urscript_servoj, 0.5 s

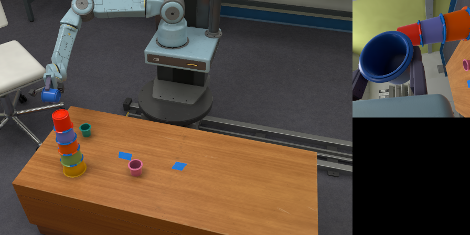R joints 74 85 51 80 57 50 104, 643 -348 643, 92 38 0, 0 0 -100, 55. Torso joints 308. Base. Camera 1643 444 1582, -73 -19 -66, -26 97 0
servoj([1.2892, 1.4784, 0.8844, 1.4000, 0.9864, 0.8654, 1.8147])
rq_move(59)
set_torso([0.308])
set_base([0.000, 0.000, 0.0000])

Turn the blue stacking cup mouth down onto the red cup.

servoj([1.2838, 1.4205, 0.9141, 1.5229, 1.2374, 0.9255, 2.2562])
rq_move(73)
set_torso([0.307])
